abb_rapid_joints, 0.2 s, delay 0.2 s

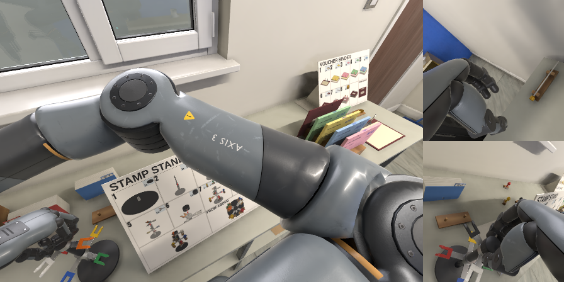R joints 109 -4 -85 66 -94 108 -37, 382 194 202, 0 0 -100, 57 -82 0, 21, tips 16 25 123, 25 64 124, 6 62 124, -13 42 57. L joints 110 102 -117 100 -81 114 -14, 378 445 262, 0 0 -100, 91 -42 0, 42, tips 16 -18 123, 26 -76 124, 6 -76 124, -13 -40 67. Torso joints 618. Base. Camera 120 -40 624, 61 -35 -72, -49 -87 0
T_ROB_R: MoveAbsJ [109.0,-4.5,-84.8,65.9,-94.4,108.2,-36.5], vmax, fine, tool0;
T_ROB_R: g_MoveTo 21.1;
T_ROB_R: Set_thumb [16.0,25.3,123.0];
T_ROB_R: Set_index [25.0,63.7,124.3];
T_ROB_R: Set_middle [5.6,62.1,124.3];
T_ROB_R: Set_ring [-13.5,42.0,57.0];
T_ROB_L: MoveAbsJ [109.5,101.6,-117.1,99.7,-81.1,114.2,-14.2], vmax, fine, tool0;
T_ROB_L: g_MoveTo 41.8;
T_ROB_L: Set_thumb [16.1,-17.7,123.2];
T_ROB_L: Set_index [26.2,-75.7,124.2];
T_ROB_L: Set_middle [5.6,-76.3,124.1];
T_ROB_L: Set_ring [-13.1,-40.4,66.6];
Set_torso [617.7];
Set_base [0.0,0.0,0.0];

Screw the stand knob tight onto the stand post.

T_ROB_R: MoveAbsJ [106.6,-5.9,-82.7,62.8,-95.8,111.4,-33.7], vmax, fine, tool0;
T_ROB_R: g_MoveTo 6.4;
T_ROB_R: Set_thumb [18.5,37.1,120.6];
T_ROB_R: Set_index [24.5,57.6,122.7];
T_ROB_R: Set_middle [5.6,57.0,122.6];
T_ROB_R: Set_ring [-13.3,41.3,57.7];
T_ROB_L: MoveAbsJ [109.5,101.5,-117.1,99.5,-81.1,114.2,-14.3], vmax, fine, tool0;
T_ROB_L: g_MoveTo 41.6;
T_ROB_L: Set_thumb [16.3,-17.7,123.2];
T_ROB_L: Set_index [26.2,-76.6,124.2];
T_ROB_L: Set_ring [-13.2,-40.4,66.7];
